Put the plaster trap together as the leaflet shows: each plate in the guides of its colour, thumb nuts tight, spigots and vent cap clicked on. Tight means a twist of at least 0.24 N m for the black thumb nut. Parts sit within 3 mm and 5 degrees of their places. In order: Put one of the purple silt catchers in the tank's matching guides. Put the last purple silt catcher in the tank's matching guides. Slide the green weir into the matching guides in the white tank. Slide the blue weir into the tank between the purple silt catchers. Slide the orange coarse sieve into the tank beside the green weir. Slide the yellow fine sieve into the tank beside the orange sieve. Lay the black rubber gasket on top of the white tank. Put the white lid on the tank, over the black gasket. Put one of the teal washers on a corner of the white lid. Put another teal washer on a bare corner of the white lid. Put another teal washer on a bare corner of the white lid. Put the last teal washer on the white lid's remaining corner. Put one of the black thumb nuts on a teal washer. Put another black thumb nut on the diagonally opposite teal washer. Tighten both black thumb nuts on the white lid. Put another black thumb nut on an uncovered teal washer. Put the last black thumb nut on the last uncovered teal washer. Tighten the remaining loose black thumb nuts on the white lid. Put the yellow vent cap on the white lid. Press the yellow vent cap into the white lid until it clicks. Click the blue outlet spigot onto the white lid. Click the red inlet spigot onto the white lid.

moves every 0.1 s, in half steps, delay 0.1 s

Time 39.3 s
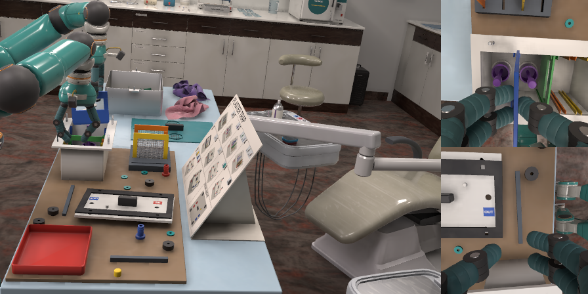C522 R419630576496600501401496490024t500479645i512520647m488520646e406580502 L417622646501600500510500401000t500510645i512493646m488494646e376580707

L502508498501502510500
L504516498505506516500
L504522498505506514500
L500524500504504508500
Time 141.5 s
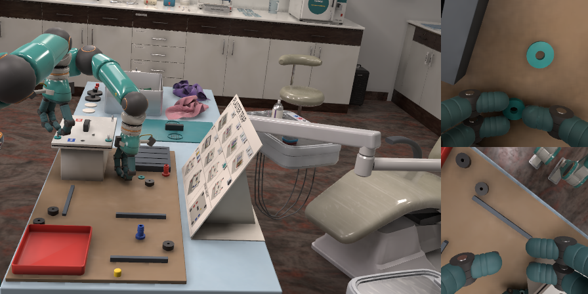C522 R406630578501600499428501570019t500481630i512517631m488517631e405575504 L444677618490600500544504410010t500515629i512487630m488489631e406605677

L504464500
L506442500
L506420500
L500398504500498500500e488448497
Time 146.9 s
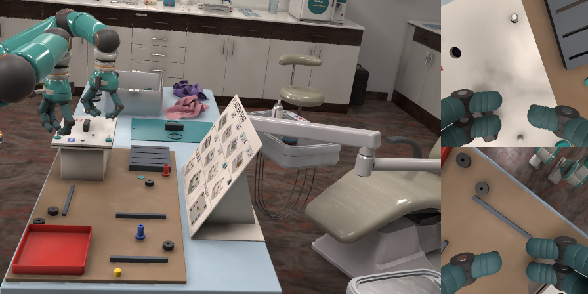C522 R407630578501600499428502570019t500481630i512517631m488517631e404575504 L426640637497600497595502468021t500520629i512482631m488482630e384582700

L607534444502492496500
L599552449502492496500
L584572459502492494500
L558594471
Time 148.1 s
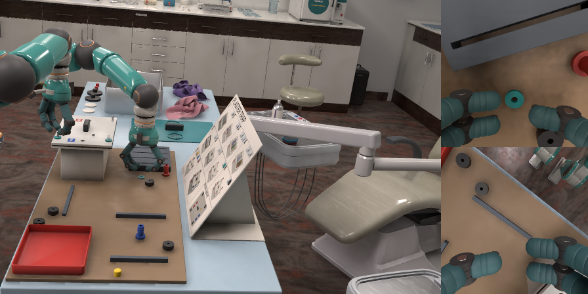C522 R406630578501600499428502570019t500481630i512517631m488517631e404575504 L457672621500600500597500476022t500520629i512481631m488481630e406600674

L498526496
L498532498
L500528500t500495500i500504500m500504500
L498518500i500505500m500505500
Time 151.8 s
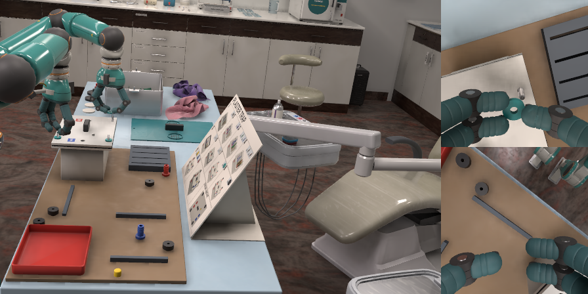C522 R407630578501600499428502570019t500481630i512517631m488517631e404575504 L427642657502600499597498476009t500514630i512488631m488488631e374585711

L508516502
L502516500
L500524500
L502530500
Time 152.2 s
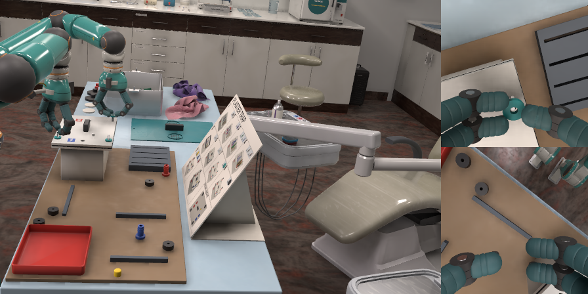C522 R406630578501600499428502570019t500481630i512517631m488517631e404575504 L429645657503600499597496476009t500514630i512487631m488488631e374586711

L502518500
hold
hold
hold
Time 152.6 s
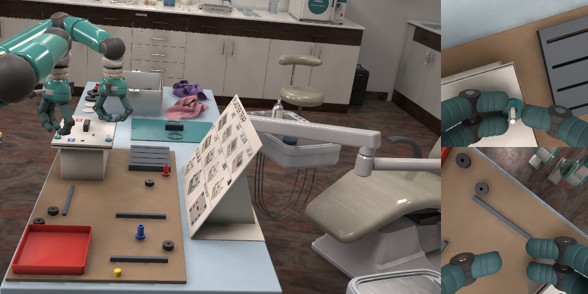C522 R406630578501600499428502570019t500481630i512517631m488517631e404575504 L429648657503600499597496476009t500514629i512487631m488488631e375587711

Lt500497498i500504498m500504498
Lt500501500i500501500m500501500
Lt500502500i500498500m500498500
Lt500503500i500497500m500497500
Lt500504500i500495500m500495500
hold
Li500496500m500496500
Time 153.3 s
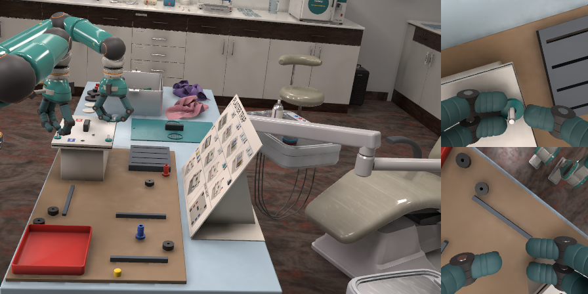C522 R407630577501600499428501570019t500481630i512517631m488517631e404575504 L429648657504600499597496476014t500517629i512485630m488486630e375587711

Li500497501
L498490500
L498474500i500498501m500498501
L500462500i500499500m500499500
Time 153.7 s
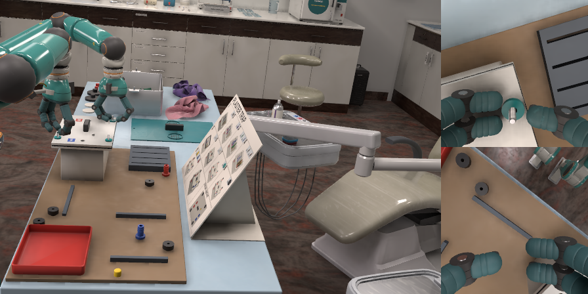C522 R407630578501600499428501570019t500481630i512517631m488517631e404575504 L429647657503600499597497476020t500519629i512482631m488482630e374586711

L500458500i500501499m500500501
L500466500m500501500
L500484500i500501500
hold
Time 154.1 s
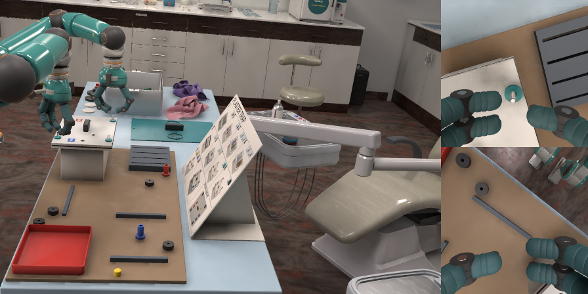C522 R406630578501600499428501570019t500481630i512517631m488517631e404575504 L429640657503600499597496476020t500519629i512482630m488482631e374585711

hold
Lt500500501
Lt500506507i500494506m500494506
Lt500522515i500477515m500477515
Lt500540517i500457517m500456517
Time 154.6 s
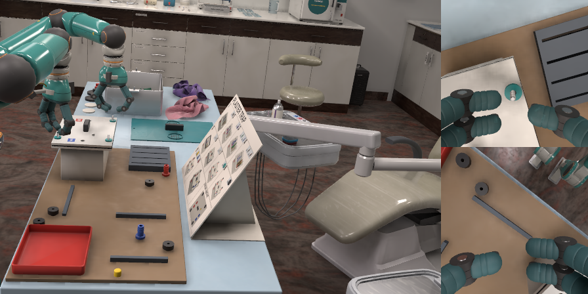C522 R406630578501600499428501570019t500481630i512517631m488517631e404575504 L429639657503600499597496476025t500522633i512479634m488479634e374584711

Lt500545510i500452509m500451509
Lt500532503
Lt500521498i500482498
hold
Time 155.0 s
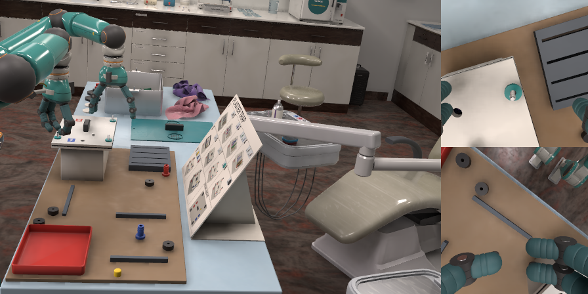C522 R406630578501600499428501570019t500481630i512517631m488517631e404575504 L429639657503600499597496476125t500570647i512428647m488428647e374584711

Lm500498499
L500498498500498500500t500496500i500504500m500504500
L507486490500492500500t500488500i500512500m500512500
L515474479500480500500m500512500
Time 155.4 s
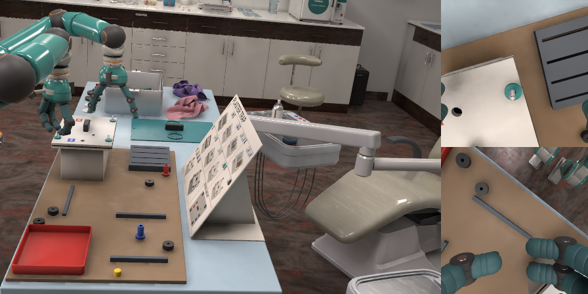C522 R406630578501600499428502570019t500481630i512517631m488517631e404575504 L429638656504600499598496479121t500570646i512431647m488432647e374584710

L533480456500458502500t500490499i500510499m500511499e536480458
L550494435498438502500t500493499i500510499m500510499e556480437
L561502421498428502500t500494500i500511500m500511500e562482423
L563502419500424502500t500495500i500512500m500512500
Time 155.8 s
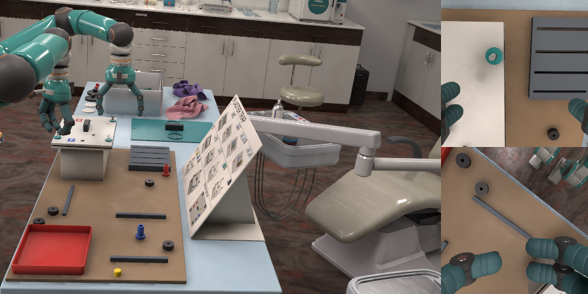C522 R407630578501600499428502570019t500481630i512517631m488517631e404575504 L439636644502600499598498519096t500559646i512445647m488446646e385580698

L561502419500424502500t500494500i500512500m500513500
L561502421500424500500t500493500i500512500m500512500
L561502421500424500500t500492500i500512500m500512500
L561506421500426500500t500491500i500512500m500512500
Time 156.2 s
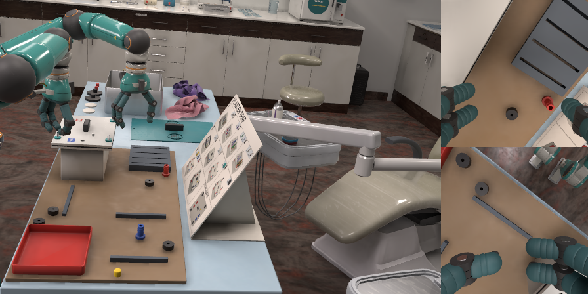C522 R406630578501600499428502570019t500481630i512517631m488517631e405575504 L452636626501600500572500569075t500551646i512458647m488460646e397579678

L558518423500428500500t500491500i500512500m500512500
L552536431500434500500t500491500i500512500m500511500
L541560446500448500500t500491500i500505500m500505500
L530582462500464500500t500489500i500505500m500504500
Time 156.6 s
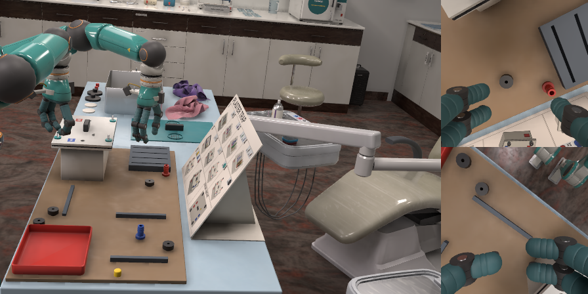C522 R406630577501600499428502570019t500481630i512517631m488517631e405575504 L462642613500600500535500594054t500542646i512470647m488472647e403583661

L517592483500482498500t500488500i500503500
L506592494t500498500i500502500m500501500
L500576502t500496499i500505499m500504499
L498558502t500496500i500501500m500501500
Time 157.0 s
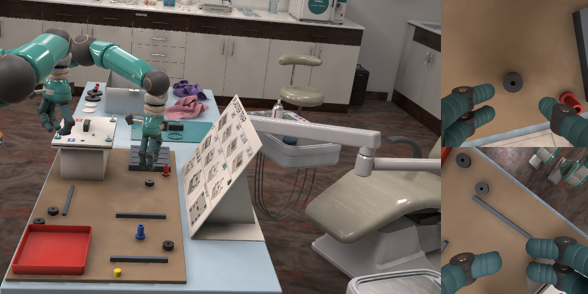C522 R407630578501600499428502570019t500481630i512517631m488517631e405575504 L465661609500600500524500597042t500533646i512473647m488474646e407593656

L500530500t500494499i500503500m500502500
Lt500490498i500506499m500505499
L500500500t500499500i500501500m500500501
Lt500500501i500498500m500498500
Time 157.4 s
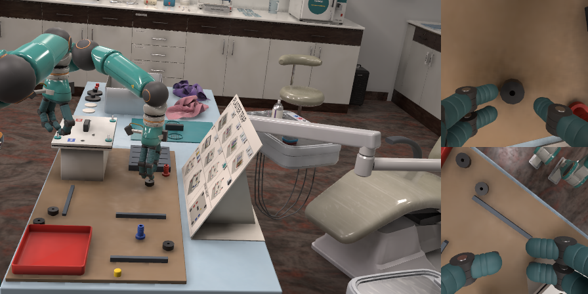C522 R406630578501600499428501570019t500481630i512517631m488517631e404575504 L465667609500600500524500597030t500525645i512478646m488477646e408596656

L500502500
L498514498m500498500
L496528498
L496534498
L498532500500498500500t500495499i500504500m500504500
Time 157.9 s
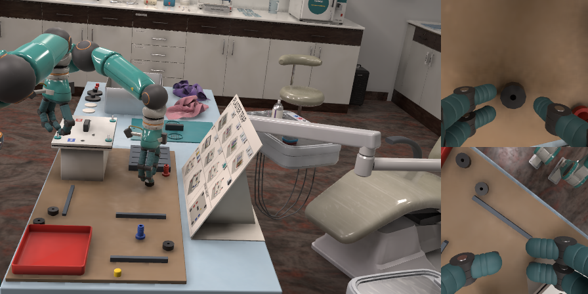C522 R406630577501600499428501570019t500481630i512517631m488517631e405575504 L464671609500600500524500597035t500527646i512475646m488475646e408598657

L500518500t500494499
L500506500t500494500i500505500m500505500
Lt500495500i500505500m500505500
Lt500496500i500504500m500505500
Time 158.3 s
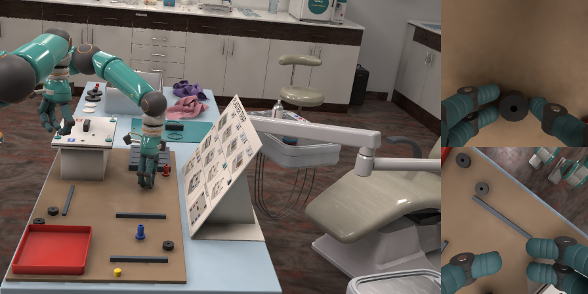C522 R406630578501600499428501570019t500481630i512517631m488517631e404575504 L464674609500600500523500597025t500521645i512479646m488479646e409599657

Lt500495500i500505500m500505500
L500496500t500501500i500505500m500499500
L500476500t500495498i500503499m500503499
L498452502t500487495i500508497m500510497
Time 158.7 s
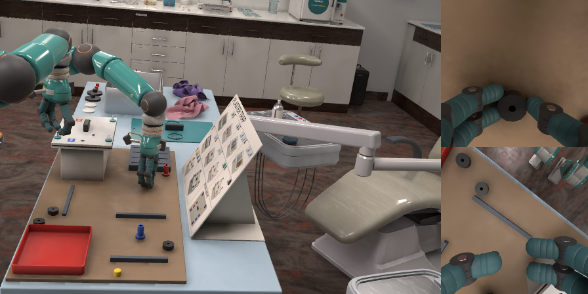C522 R407630578501600499428501570019t500481630i512517631m488517631e405575504 L464673609500600500523500597021t500520646i512482647m488481647e408598657

L489428515t500483493i500510496m500512496e485450517
L476414533t500485494
L459424558i500510497m500513496
L442442577m500514495
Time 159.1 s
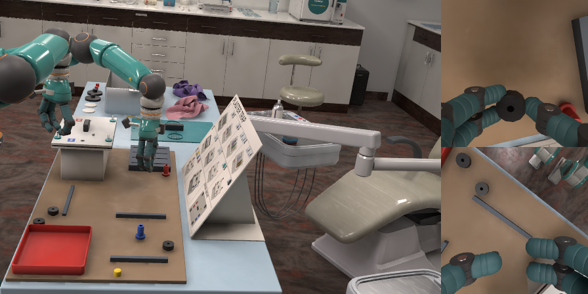C522 R407630577501600499428501570019t500481630i512517631m488517631e405575504 L462660612501600500523500597016t500516644i512485646m488481647e406590661

L435454588t500486494m500516494
L433454588t500484493i500507497m500518493
L433456588t500482492i500509496m500519492
L433456588
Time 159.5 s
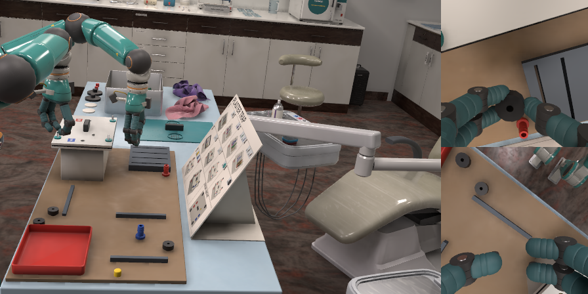C522 R407630578501600499428501570019t500481630i512517631m488517631e404575504 L449648630501600500523500597014t500516644i512487645m488481647e395580682

L435458586t500482492
L439460581m500519493
L450468567
L465478546
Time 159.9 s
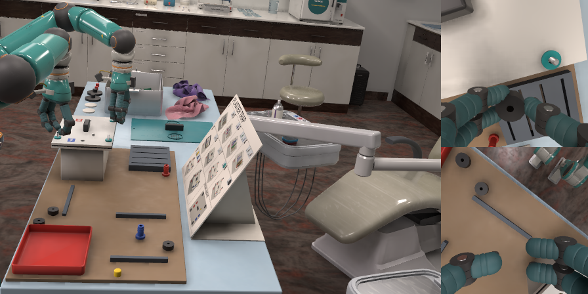C522 R406630578501600499428501570019t500481630i512517631m488517631e404575504 L433638650501600500523500597014t500516644i512487645m488482646e377576703

L483488525
L496496508
L500500500500500502500
hold
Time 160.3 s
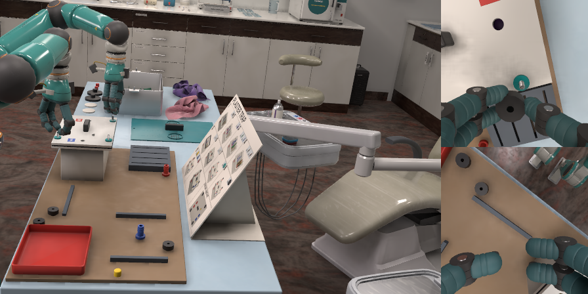C522 R406630578501600499428501570019t500481630i512517631m488517631e404575504 L430636655501600500523500597015t500516644i512486645m488481646e374576705

L500502502
L495506510496500500500
L491510518492500500500t500484493i500510496m500517493
L491512520492500500500t500488496i500507498m500514495
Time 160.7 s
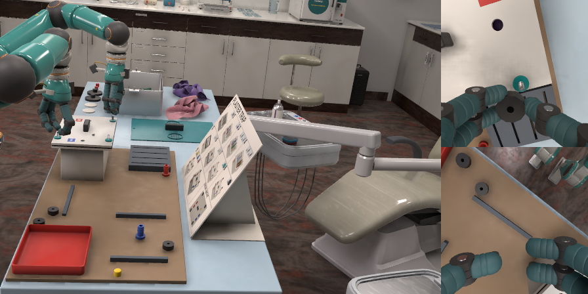C522 R407630577501600499428501570019t500481630i512517631m488517631e405575504 L430636656500600499523501597015t500516644i512485645m488481646e374577706

L493512514494500502500e485504513
L498514506496500502500t500487495
L500514502
L500518500
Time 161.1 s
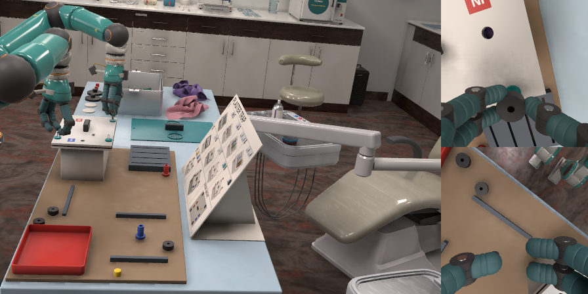C522 R406630577501600499428501570019t500481630i512517631m488517631e405575504 L428640658499600494523506597016t500517645i512485646m488481647e371579710

L500516500
L500510500
hold
Lt500485494i500510497m500516494
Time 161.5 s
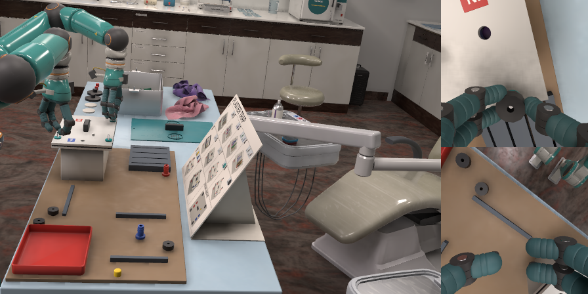C522 R406630577501600499428501570019t500481630i512517631m488517631e404575504 L428642658499600494523506597016t500516645i512485646m488481646e371580710

Lt500483493i500511496m500518493
Rm500501500 Lt500481491i500513495m500519492
R500500500t500494506i500507506m500507506
Rt500478515i500524515m500524515
Rt500462518i500544517m500543517
Rt500453510i500548509m500548509
hold
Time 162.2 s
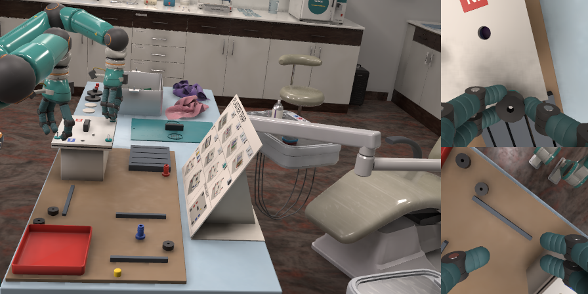C522 R406630577501600499428501570060t500462644i512539645m488539646e405575504 L428642658499600494523506597016t500516645i512485646m488481646e371580710

Rt500479497i500517497m500518497
Rt500492498i500507499
hold
R500502498t500504500i500495500m500496500
